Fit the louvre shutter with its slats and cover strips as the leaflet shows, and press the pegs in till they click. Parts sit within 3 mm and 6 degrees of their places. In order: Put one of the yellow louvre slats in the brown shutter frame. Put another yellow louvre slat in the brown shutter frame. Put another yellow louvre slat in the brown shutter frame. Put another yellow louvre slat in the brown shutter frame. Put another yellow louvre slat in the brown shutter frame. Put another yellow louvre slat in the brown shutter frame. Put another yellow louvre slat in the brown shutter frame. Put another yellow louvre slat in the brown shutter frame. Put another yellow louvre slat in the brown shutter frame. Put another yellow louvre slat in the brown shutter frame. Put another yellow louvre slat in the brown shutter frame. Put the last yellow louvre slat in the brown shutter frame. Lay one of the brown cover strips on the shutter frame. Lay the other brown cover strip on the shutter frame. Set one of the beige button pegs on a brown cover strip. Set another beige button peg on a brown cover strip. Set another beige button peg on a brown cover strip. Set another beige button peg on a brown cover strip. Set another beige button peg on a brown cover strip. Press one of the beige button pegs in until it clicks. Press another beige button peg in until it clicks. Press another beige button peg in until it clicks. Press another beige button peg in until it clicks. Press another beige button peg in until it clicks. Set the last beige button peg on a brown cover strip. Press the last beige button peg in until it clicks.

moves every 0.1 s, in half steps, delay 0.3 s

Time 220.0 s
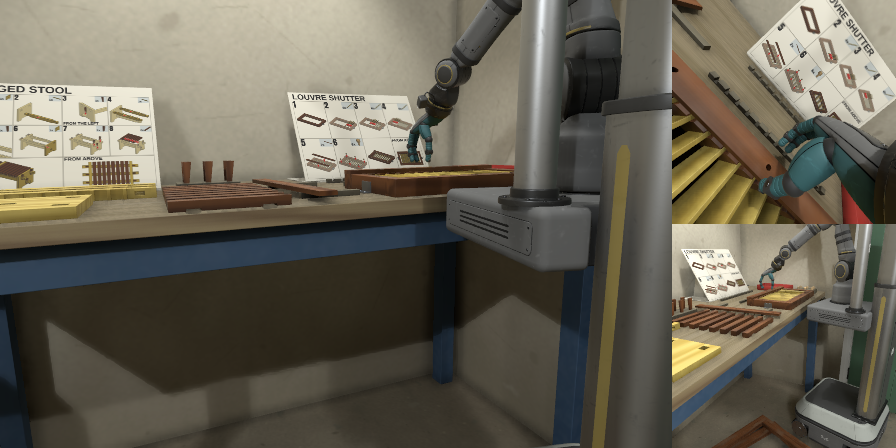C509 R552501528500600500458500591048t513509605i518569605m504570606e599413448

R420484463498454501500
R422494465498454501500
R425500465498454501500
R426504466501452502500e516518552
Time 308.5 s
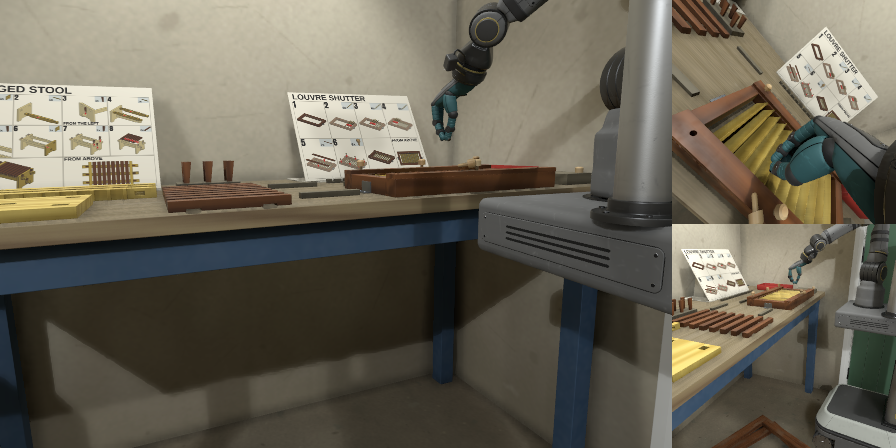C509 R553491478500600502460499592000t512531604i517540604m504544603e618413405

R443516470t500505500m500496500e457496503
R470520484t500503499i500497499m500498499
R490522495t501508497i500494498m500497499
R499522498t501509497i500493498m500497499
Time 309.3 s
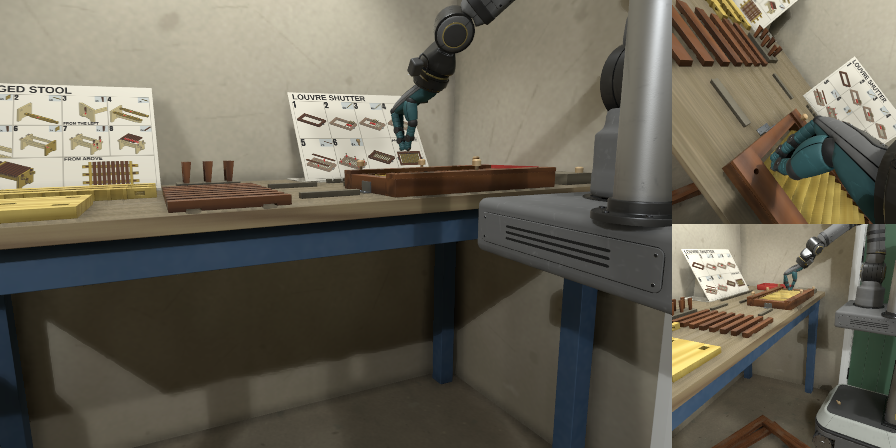C509 R533496466500600500448499585000t512535604i518542605m504542605e606411407

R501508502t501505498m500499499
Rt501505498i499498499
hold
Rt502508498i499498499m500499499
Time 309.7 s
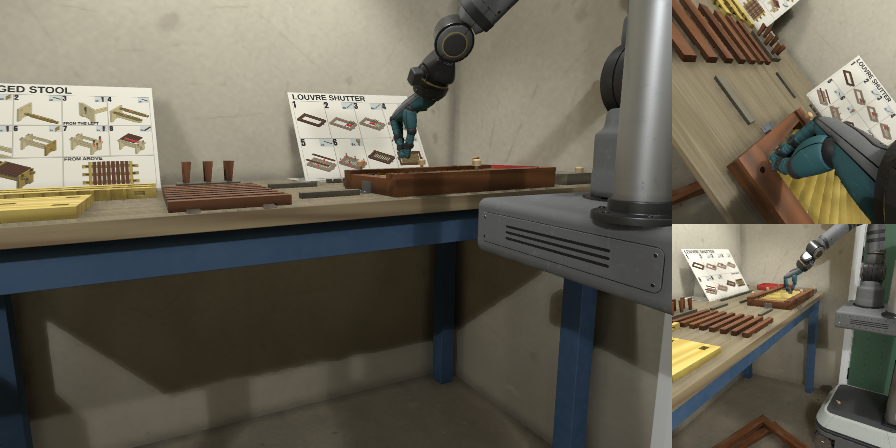C509 R533500466500600501447499585000t512535605i518540605m503541605e603411406

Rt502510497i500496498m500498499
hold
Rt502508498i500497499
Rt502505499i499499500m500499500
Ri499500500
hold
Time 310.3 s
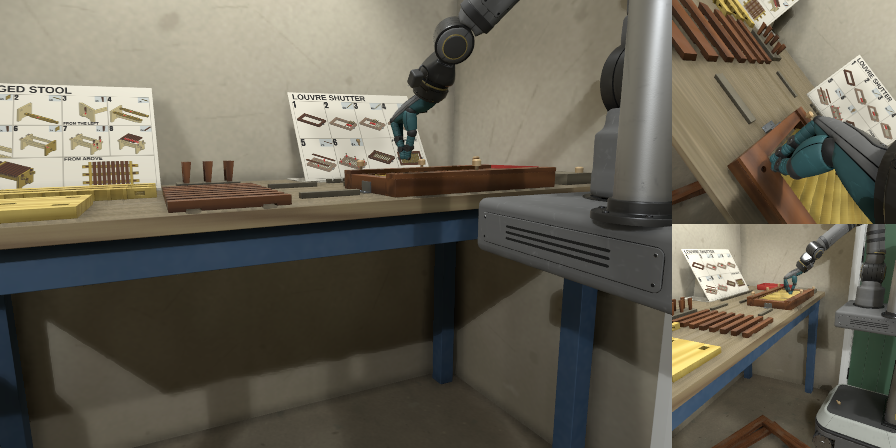C509 R533500466500600501447499585000t511535605i518539604m503541605e602411406

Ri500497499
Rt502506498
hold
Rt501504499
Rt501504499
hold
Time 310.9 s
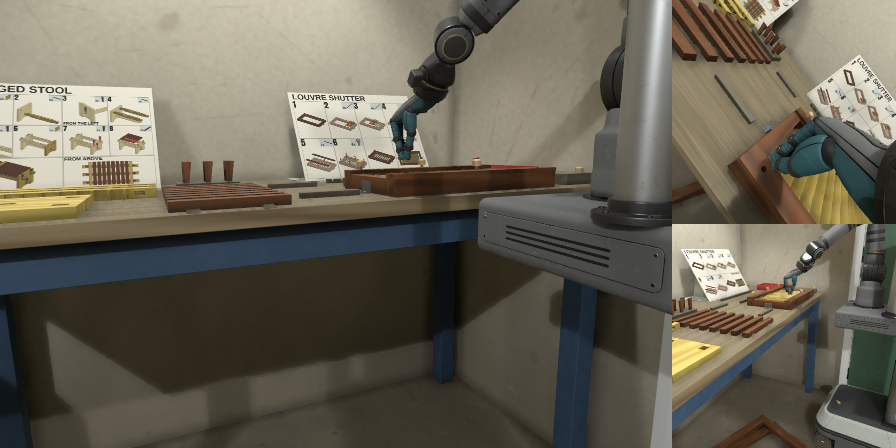C509 R533500466500600501447499585000t512535605i518542605m503541605e602411406

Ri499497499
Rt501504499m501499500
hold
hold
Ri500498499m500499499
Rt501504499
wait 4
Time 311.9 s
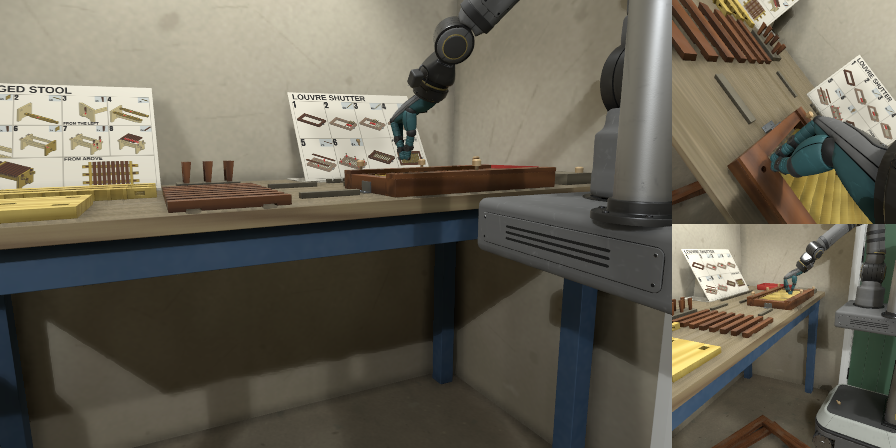C509 R533500466500600501447499585000t511534605i518541605m504541605e602411406

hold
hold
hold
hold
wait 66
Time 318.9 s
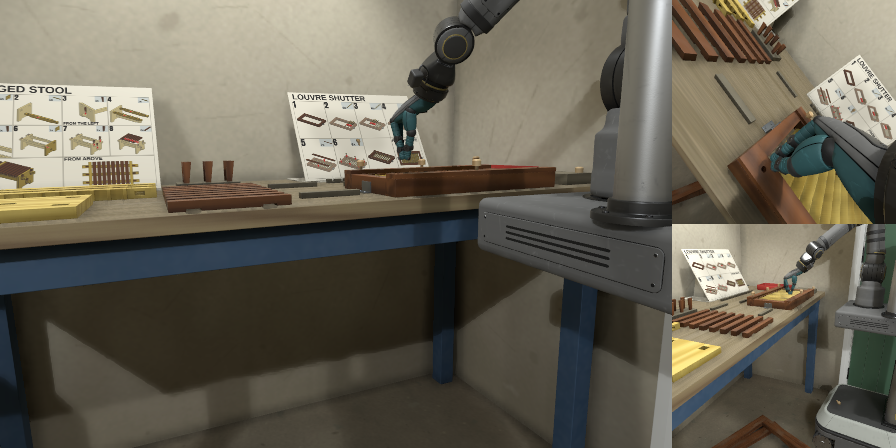C509 R533500466500600501447499585000t511535605i518541605m504541605e602411406

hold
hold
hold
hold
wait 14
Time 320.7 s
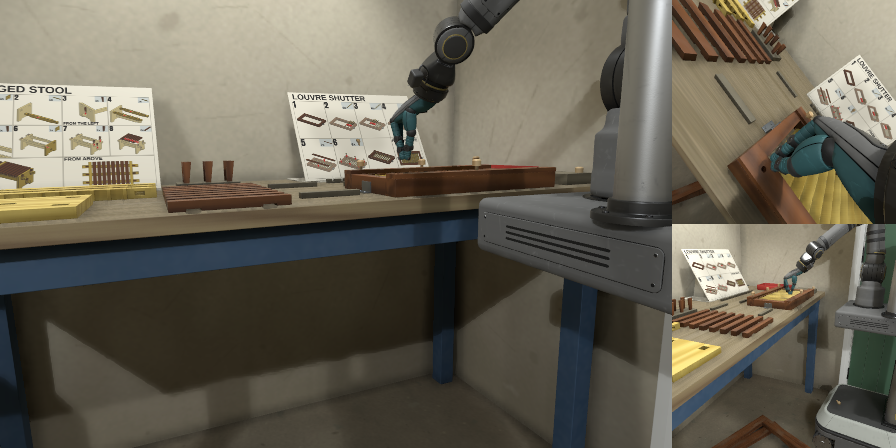C509 R533500466500600501447499585000t511535605i518541605m504541605e602411406

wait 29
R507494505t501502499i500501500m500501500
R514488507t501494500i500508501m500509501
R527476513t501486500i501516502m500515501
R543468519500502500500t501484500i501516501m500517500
